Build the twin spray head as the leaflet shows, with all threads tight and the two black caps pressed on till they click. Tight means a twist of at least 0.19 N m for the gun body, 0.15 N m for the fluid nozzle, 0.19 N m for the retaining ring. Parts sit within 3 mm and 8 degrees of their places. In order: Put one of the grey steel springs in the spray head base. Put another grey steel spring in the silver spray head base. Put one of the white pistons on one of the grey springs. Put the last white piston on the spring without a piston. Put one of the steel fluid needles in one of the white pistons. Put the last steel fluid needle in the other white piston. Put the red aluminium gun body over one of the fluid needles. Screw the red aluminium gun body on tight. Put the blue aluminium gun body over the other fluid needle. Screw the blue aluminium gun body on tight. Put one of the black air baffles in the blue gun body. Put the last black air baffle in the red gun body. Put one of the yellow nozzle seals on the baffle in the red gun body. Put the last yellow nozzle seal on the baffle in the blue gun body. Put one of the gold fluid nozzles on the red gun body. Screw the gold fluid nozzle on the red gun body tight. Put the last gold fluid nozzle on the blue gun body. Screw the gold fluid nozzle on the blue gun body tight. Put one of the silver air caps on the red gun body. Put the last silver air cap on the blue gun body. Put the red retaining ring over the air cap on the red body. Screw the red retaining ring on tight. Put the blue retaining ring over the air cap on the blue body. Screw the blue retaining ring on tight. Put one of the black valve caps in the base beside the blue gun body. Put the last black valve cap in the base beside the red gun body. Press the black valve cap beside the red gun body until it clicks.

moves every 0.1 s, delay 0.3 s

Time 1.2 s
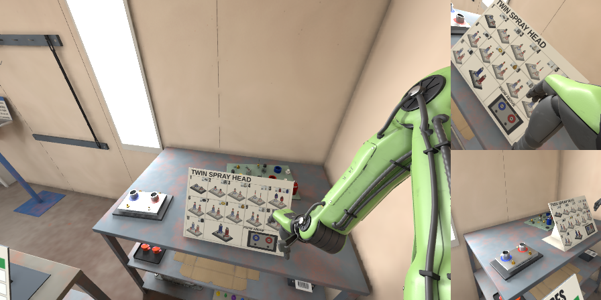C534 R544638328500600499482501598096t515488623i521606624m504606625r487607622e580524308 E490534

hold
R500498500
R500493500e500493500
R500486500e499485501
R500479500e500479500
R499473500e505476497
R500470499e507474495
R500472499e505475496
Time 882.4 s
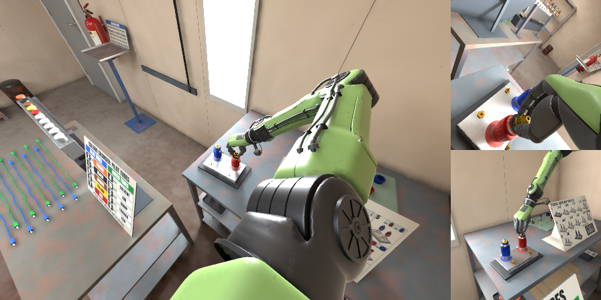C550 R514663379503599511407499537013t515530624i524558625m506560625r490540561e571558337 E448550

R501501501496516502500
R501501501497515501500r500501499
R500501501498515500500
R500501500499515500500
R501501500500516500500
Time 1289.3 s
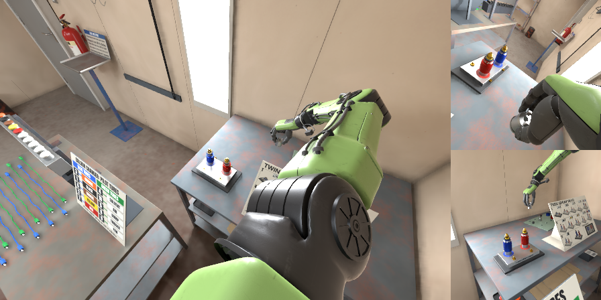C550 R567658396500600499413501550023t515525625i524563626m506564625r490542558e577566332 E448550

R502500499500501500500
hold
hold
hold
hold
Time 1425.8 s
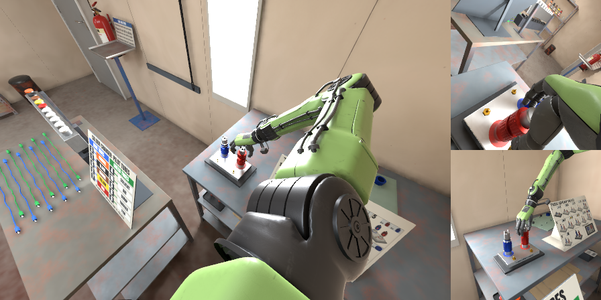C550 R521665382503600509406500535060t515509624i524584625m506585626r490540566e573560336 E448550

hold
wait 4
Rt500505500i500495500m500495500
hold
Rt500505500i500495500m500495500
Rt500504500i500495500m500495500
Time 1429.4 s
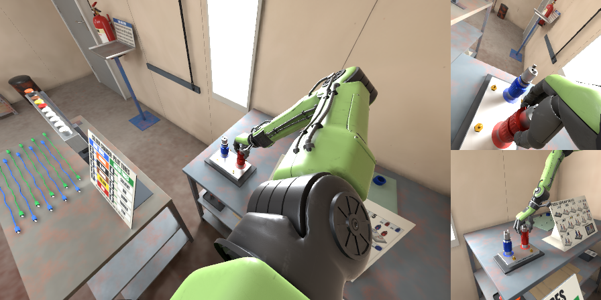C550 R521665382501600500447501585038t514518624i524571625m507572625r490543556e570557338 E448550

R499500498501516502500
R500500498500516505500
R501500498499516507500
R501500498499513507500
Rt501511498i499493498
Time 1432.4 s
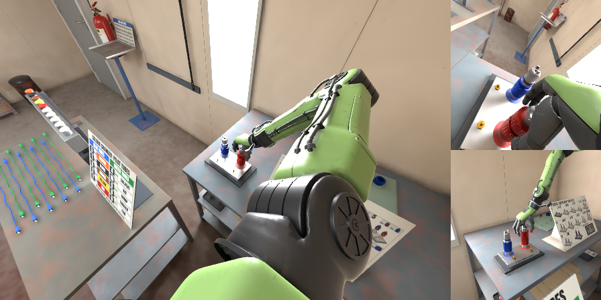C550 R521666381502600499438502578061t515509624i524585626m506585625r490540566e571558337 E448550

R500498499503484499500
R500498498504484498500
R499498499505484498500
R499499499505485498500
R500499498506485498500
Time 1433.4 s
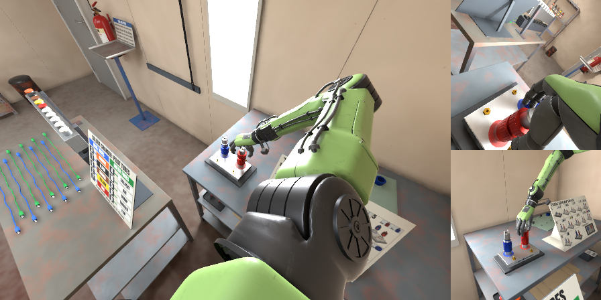C550 R521665381503599510406500534061t515509624i524585626m506585625r490540566e573560336 E448550

Rt500506500i500495500m500495500
hold
Ri500495500m500495500
Rt500504500i500495500m500495500
Rt500504500i500495500m500495500
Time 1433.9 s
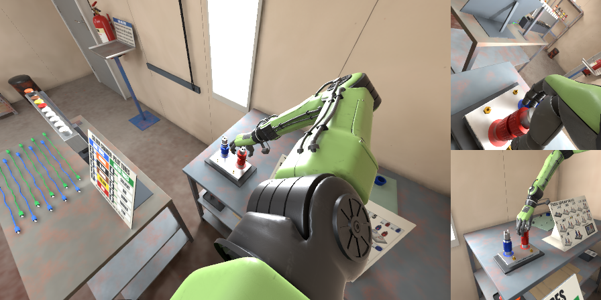C550 R521665381504599510405500532061t515509624i524584626m506585625r490540566e573560336 E448550

Rt500504500i500495500m500495500
Rt500504500i500494500m500496500
Rt500504500i500494500m500496500
Rt500499500i500494500m500501500
Rt500503500i499498500m500499500
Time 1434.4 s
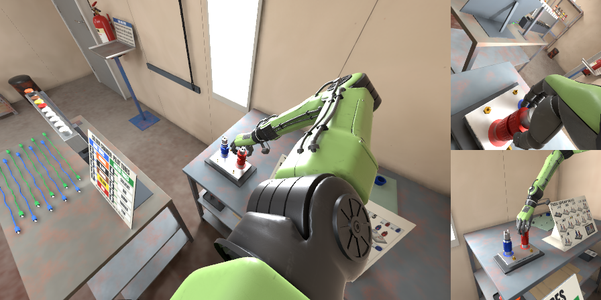C550 R521665381504599510405500532043t515517624i524575626m506575625r490540566e573560336 E448550

Rt501508499i499497499m500497499r500500498
Rt501509499m500496499r500500497
Rt501507499m500497499r500500497
Rt501507499r500500497
R500500500499503501500i500496499r500500497
R499500500497510501500t500508499r500500497
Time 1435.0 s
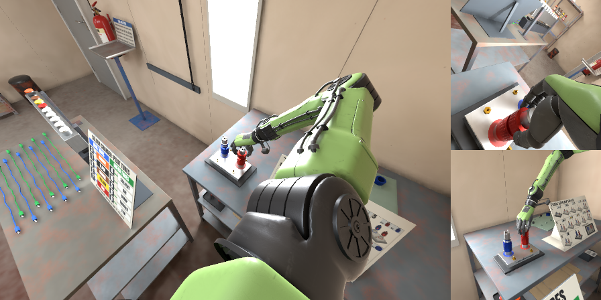C550 R521665381503599510405500532039t515518624i524572626m506574625r490540564e573560336 E448550

R499500501495515502500r500500497
R500500501494516502500t501508499i499496499m500496499r500501497
R500501501495516503500t502508499
R500501501495516502500r500501498
R500502501496516502500t503509499r500501499
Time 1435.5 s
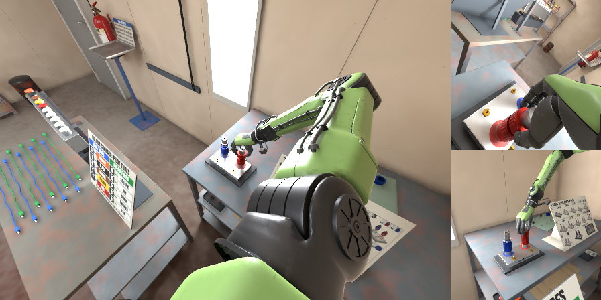C550 R520665381503600506410500543039t514519624i524571625m506574625r490540559e572560336 E448550

R500502501497516501500t503510498i499495499
R500502500499516500500t503511498r499501499
R500502499502516498500
R500501499502516497500r500501499
R500501499501516499500
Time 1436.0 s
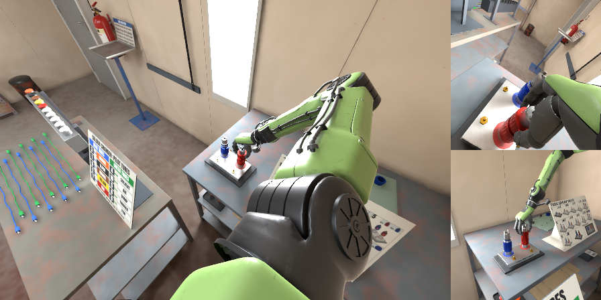C550 R520665382500600498426501567039t515518624i524571625m507573624r490542557e572559337 E448550

R500500499500516501500
R500500499500516501500
R500499499499516501500
R500499500499516500500
R500500499500516501500
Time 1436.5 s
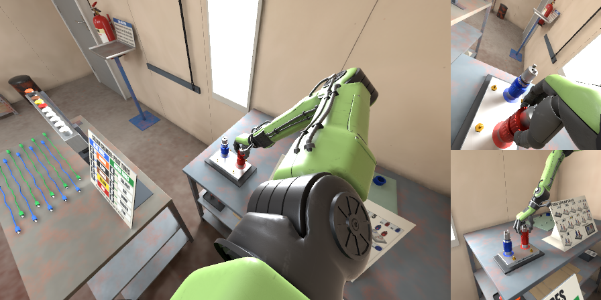C550 R521665382501600499448501585038t514519624i524571625m506573625r490543556e570558338 E448550

R500500499501515502500
R501500499501516504500
R501499500500516507500
R501500500499512507500
R501499500499506504500
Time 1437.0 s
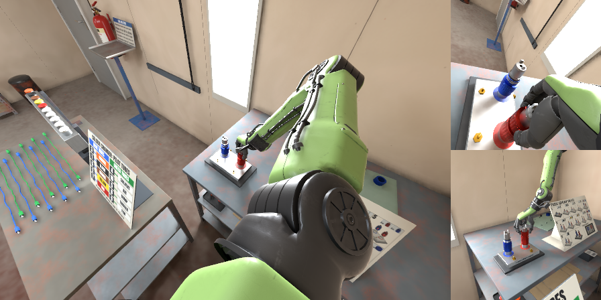C550 R521665382498600499474500597038t515519624i524572625m506574625r490543555e562553343 E448550

Rt501505500i500497500m500497500
Rt499500500i500499500m500499500
Rt500499500i500501500m500502500
Rt500497500i500503500m500503500
Rt500497500i500504500m500504500
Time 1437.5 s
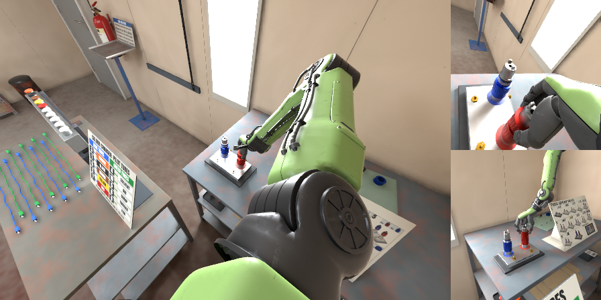C550 R521665382490599500491499600038t515520624i524573625m506574625r490543555e561553343 E448550

Rt500492500i500509500m500508500r500499502
Rt500492500i500509500m500507500r500498506
Rm500505500r500498508
Rr500498506
Rr500499504
R499500500500497498500r500500503
R499500500501491494500r500500502
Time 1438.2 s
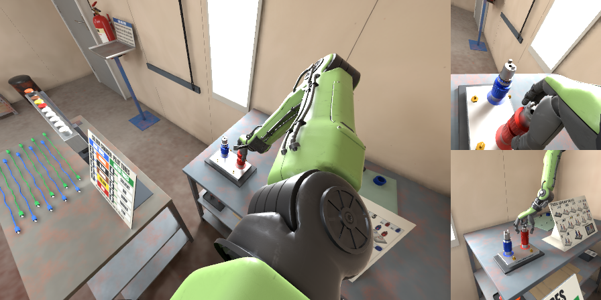C550 R521665382490599500491499600058t515510624i524583626m507583625r490541560e561553343 E448550

R498500500501486492500
R498500500500484494500
R499500499499484496500
R500500499499484499500
R500500499500484500500
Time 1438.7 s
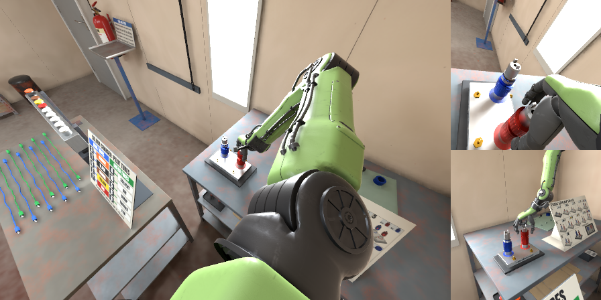C550 R521665382496600500479499598061t515509624i524584626m507584625r490540566e560552344 E448550

R501501500501484499500
R500501499501484499500
R499501500500484499500
R499501500499484500500
R500500500498485502500
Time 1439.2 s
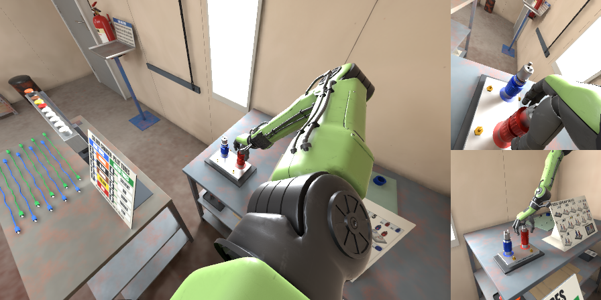C550 R521665382501600499452501588061t515509624i524584626m507584625r490540566e569557339 E448550

R500500500498485502500
R501499500500484501500
R500498499502484500500
R500498499503484499500
R500498498504484498500
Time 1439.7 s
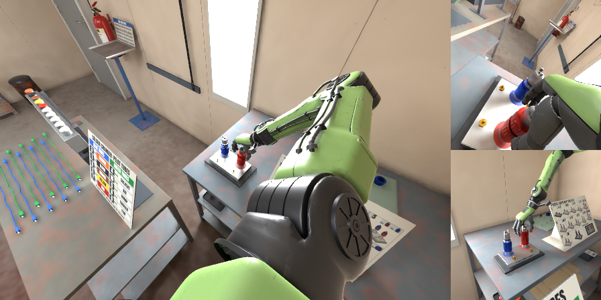C550 R521666382500600498430502571061t515509624i524584626m507584625r490540566e572559337 E448550

R500498499505484498500
R499498499505484498500
R499499499506485498500
R499499499505488498500
hold
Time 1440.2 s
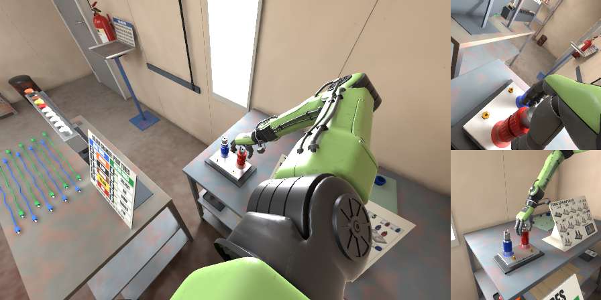C550 R521665381502600504412500547061t515509624i524584626m507584625r490540566e573560336 E448550

hold
hold
Rt500506500i499495500m500495500
hold
Ri500495500m500495500
Rt500504500i500495500m500495500
